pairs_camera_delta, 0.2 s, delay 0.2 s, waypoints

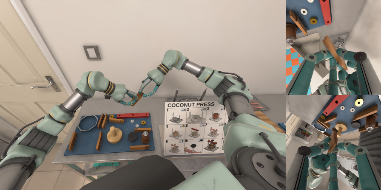R -3 -16 588, -66 72 24, 35 57 -74, 24, tips 0 -20 146, 17 10 147, -18 10 146. L -50 26 595, 65 35 67, -38 -61 69, 7, tips 0 17 147, 6 -5 144, -8 -5 144. Base. Head -24 41. Camera 631, 0 -75 -67

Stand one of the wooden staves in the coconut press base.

R: position x=-4 y=+4 z=+2 rotation rx=+0.1 ry=+0.0 rz=+0.0 grip=+1 thumb thumb_x=+0 thumb_y=+0 thumb_z=+0 index index_x=+0 index_y=+0 index_z=+0 middle middle_x=+0 middle_y=+0 middle_z=+0 | L: position x=+0 y=+0 z=+0 rotation rx=+0.2 ry=+0.2 rz=+0.2 grip=-7 thumb thumb_x=+0 thumb_y=-11 thumb_z=-5 index index_x=-2 index_y=+9 index_z=-3 middle middle_x=+2 middle_y=+6 middle_z=-2 | base forward=+0 left=+0 turn_left=+0.0 | head pan=+0.5 tilt=-0.1
